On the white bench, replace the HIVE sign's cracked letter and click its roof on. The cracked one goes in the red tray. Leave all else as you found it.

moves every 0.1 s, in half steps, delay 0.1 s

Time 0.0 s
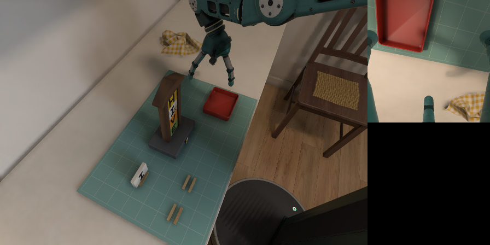C556 R525629394500600500426500568148t500416653i573542653m427542653e549547356

hold
R497500499500502500500t500506500i495497500m505497500
R491498500501506502500t500512500i490494500m510494500
R482494501502514504500t500511500i490494500m510494500
R472490499502522504500t500509500i491495500m509495500
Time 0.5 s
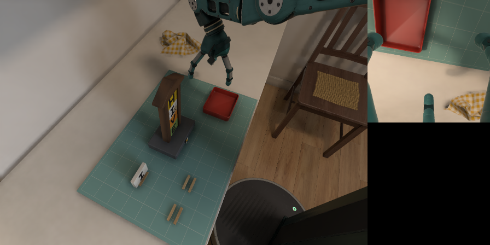C556 R524629394499600501429499570134t500425653i565538653m435538653e548546356

R467488497502528504500t500506500i491495500m509495500
R461484496503532505500t500505500i491495500m509495500
R460482494500536504500t500505500i491495500m509495500
R461482496500536504500t500507500i491495500m509495500
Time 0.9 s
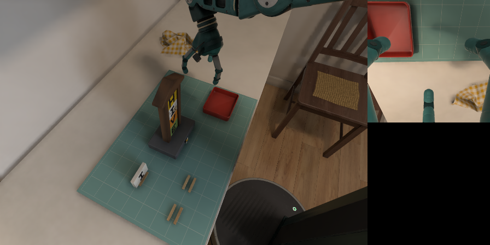C556 R516626393497600503446496584112t500433653i554531653m446531653e546543358

R462478498500536504500t500508500i491495500m509495500
R463476495500536504500t500508500i491495500m509495500
R461476496499534503500t500508500i496498500m504498500
R462478493499534503500t500508500i496498500m504498500
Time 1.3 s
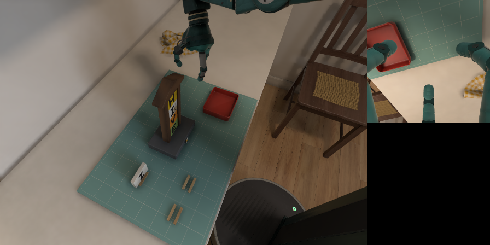C556 R508621392495600504472494596090t500443653i544525653m456525653e545541358

R461474491499536503500t500508500
R463474490499534503500t500501500i492495499m508496499
R463468490497534504500t500512498i480489495m520488495
R467466489495536503500t500504499i496498499m504498499
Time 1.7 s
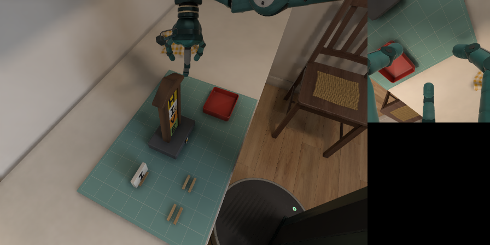C556 R499615391495600505498495600077t500450653i539522652m461522652e543542356

R466462484495536503500t500501500i506504501m494504501
R467460477494534501500
R469458469494534501500
R470454466494534501500
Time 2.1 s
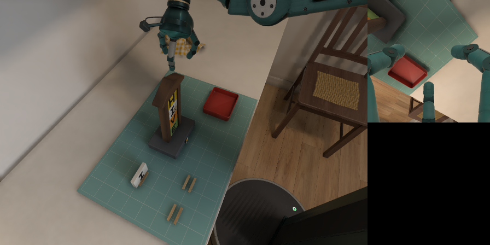C556 R492607386495600502525499597076t500453653i540523652m460523652e543545353

R475454459493534499500
R481452451491536500500
R487450443490536499500
R491448437490534499500
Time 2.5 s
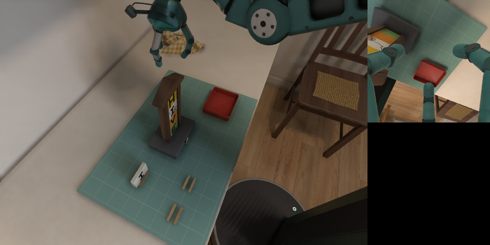C556 R487596376495600498550504587078t500453653i541524653m459524653e544552347

R492452431490534499500
R497460427487534498500
R500464428487532498500
R501468431487530498500
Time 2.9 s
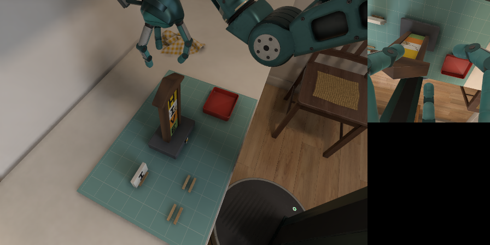C556 R486586361495599492570510570078t500453653i541524653m459524653e545559340

R503474442488524499500
R504484457491518500500
R501494472494512501500
R500500484496506500500
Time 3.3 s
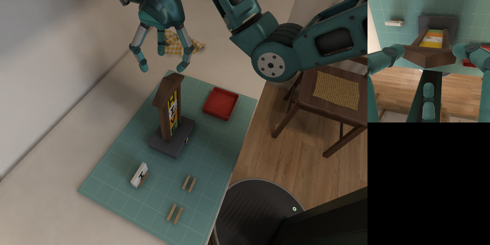C556 R486581349493599486581514557078t500453653i541524653m459524653e547564334

R501504493
hold
R500500500
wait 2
R500504500
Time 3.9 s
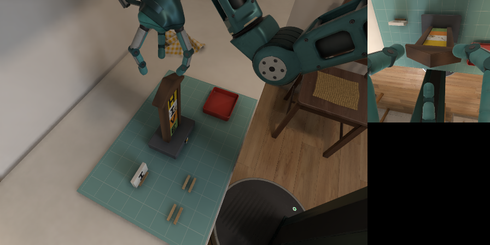C556 R486581347493598484582515555078t500453653i541524653m459524653e547565333

R500514500e500514500
R500520500e500522500
R500514500e498518501
hold
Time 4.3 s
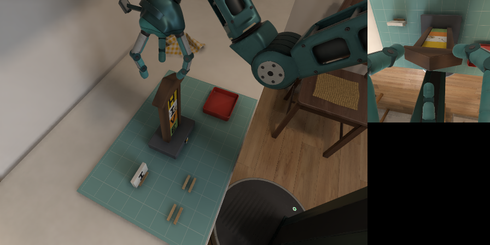C556 R486584347493598484582515555078t500453653i541524653m459524653e548567333

hold
R500500500
hold
hold
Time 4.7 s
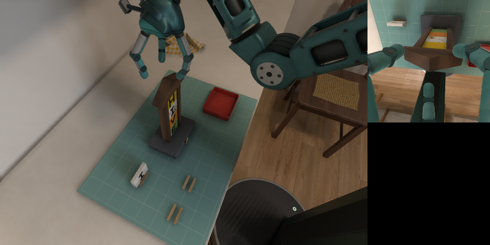C556 R486585347493599484582515556078t500453653i541524653m459524653e547568333

R499508498500502500500
R496518497
R496534497
R499546498t500503500i498499500m502499500
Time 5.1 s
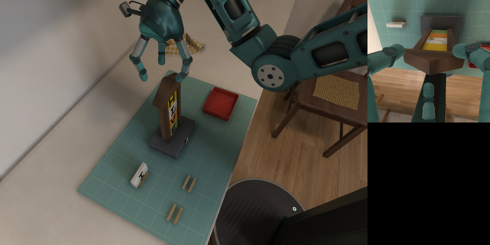C556 R485587347492599485582515555078t500453653i541524653m459524653e548569332

R500544500t500505500i496497500m504497500
R500532500t500505500
R500522500t500505500i496497500m504497500
R502512499t500505500i495497500m505497500
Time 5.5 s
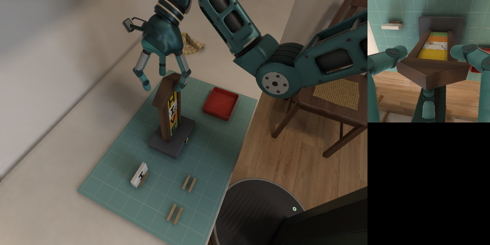C556 R485596347493598484582515555070t500457653i537522653m462522653e551571330

R502506499t500505500
Rt500505500i495497500m505497500
Rt500505500i495497500m500500499
Rt500505500i495497500m499500500
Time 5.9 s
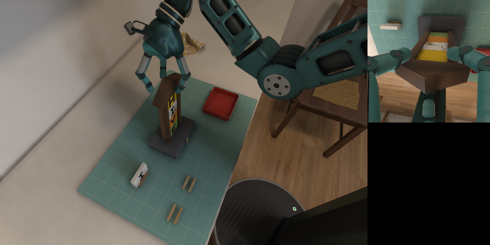C556 R486597347492599485582515555059t500463653i532519653m466520653e551572329

Rt500505500i495497500
Rt500505500i495497500
Rt500505500i495497500
Rt500505500i495497500
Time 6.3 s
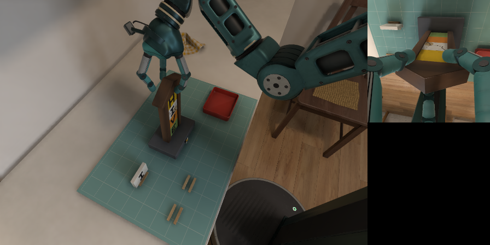C556 R486597347492599485582515555051t500470653i526515653m464521653e551572329

Rt500505500i495497500
Rt500505500i495497500
Rt500505500i495497500
Rt500505500i495497500
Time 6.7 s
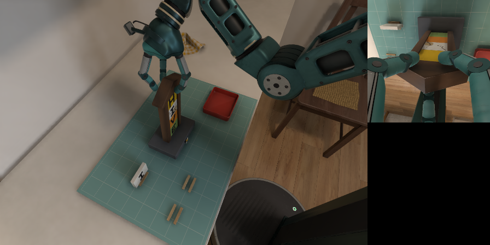C556 R486597347492599485582515555043t500476653i521512653m464521653e551572329

Rt500505500i495497500
Rt500505500i495497500
Rt500505500i495497500
Rt500505500i495497500
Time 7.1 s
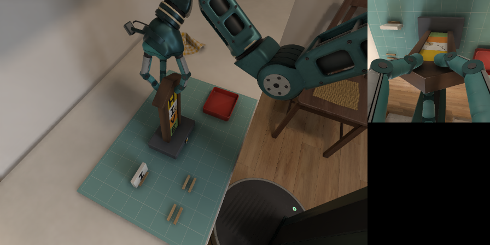C556 R486597347492599485582515555034t500482653i515509653m464521653e551572329

Rt500505500i495497500
Rt500505500i495497500
Rt500505500i494497500
Ri494497499
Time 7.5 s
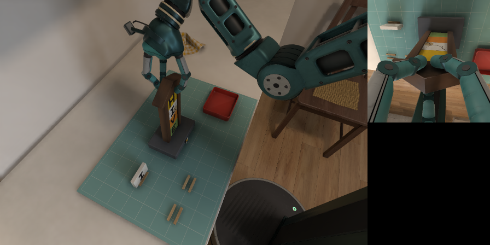C556 R486597347492599485582515555027t500488653i510506654m464521653e551572329

Rt500503498i495497497m505497499
Rt500508495i488493492m514492496
Rt500513492i482490487m522487493
Ri483491488m520488493
Rt500508496i487493491m516490495
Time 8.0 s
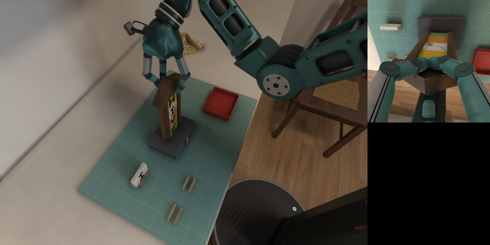C556 R485597347492599485582515555020t500493651i506504652m466520652e551572329

hold
Ri487493492
Ri487494492
hold
R502494499
R502490499i487494492
R501482497i486494491m518490494
R503476494i487494492m517490495
R521478480i487494492
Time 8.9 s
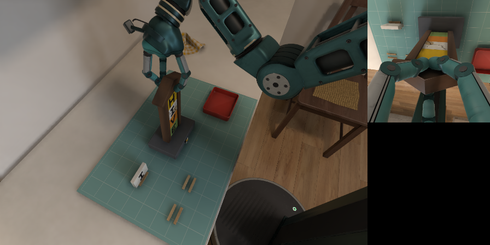C556 R486595347492598484582515555020t500492651i506504652m466520652e551572330

R540486460502500499500i487495492
R554506439503498496500i486494491m518490494
R555526425503498496500t499509495i484493490m520488493
R540550422t499511494i482492488m522487492
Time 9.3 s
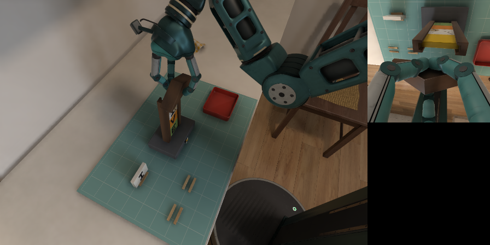C556 R493593339493599486582514555020t500492651i506504652m466520652e555576324

R521568425499498498500i481492487m523487491
R508578430i481492487
R501582434502498499500t499511494i481492488
R496586438502498499500t499511494i481493488m522487492
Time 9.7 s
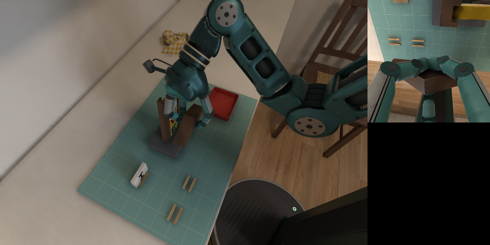C556 R499607322495599486582512556019t500493651i506503652m466520652e567583312

R499588444t499511494i481493488
R504594452498500501500t499511494i481493488
R509598461496500502500t499511494i481493488
R510596472494502501500t499511494i481493488
